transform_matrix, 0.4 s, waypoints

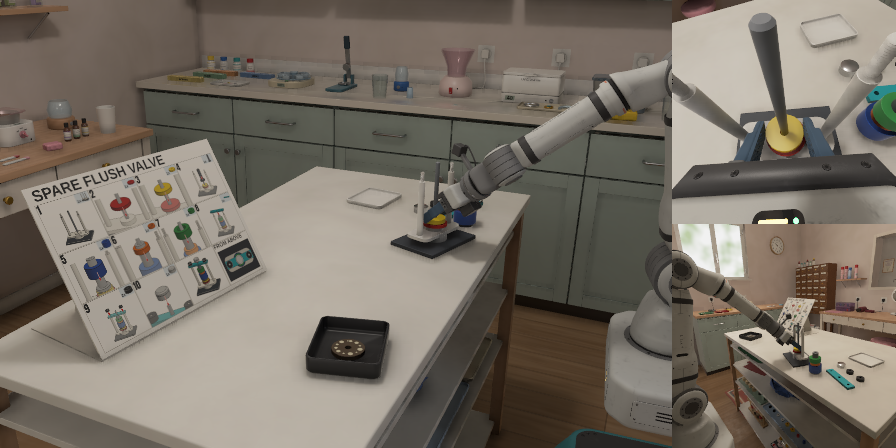R 575 -10 71, 68 -29 -67, -39 -92 0, 49. Base. Camera 261 1426 597, 34 -87 -35, -93 -36 0
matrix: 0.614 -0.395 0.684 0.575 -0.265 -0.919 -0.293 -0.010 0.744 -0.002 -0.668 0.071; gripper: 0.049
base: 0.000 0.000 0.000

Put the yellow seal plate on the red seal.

matrix: 0.614 -0.395 0.684 0.576 -0.265 -0.919 -0.292 -0.010 0.744 -0.002 -0.668 0.066; gripper: 0.039
